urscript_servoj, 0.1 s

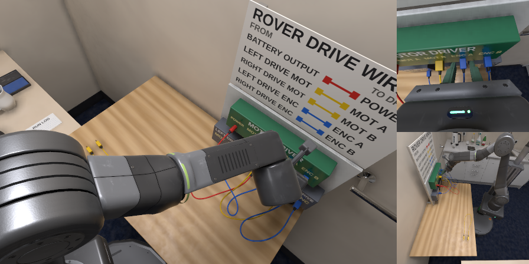R joints 91 35 74 25 35 -37, 40 -657 256, 23 -61 -76, -94 -34 0, 32. Torso joints 452. Camera -67 -296 843, 45 -30 -84, -47 -88 6
servoj([1.5922, 0.6034, 1.2935, 0.4307, 0.6093, -0.6449])
rq_move(181)
set_torso([0.452])

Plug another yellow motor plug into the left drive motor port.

servoj([1.6061, 0.5553, 1.3293, 0.4357, 0.6257, -0.6565])
